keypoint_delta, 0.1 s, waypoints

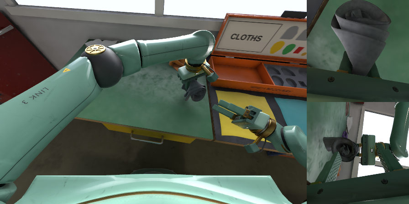R 242 350 208, -81 2 58, -26 -91 -32, 70. L 171 399 346, 14 99 6, -93 16 -34, 17. Base. Head 0 57. Camera 1279, 0 84 54, 100 0 0

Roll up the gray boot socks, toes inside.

R500500501498500497499500498 L494505484507500502497500502 B500500500 E501500
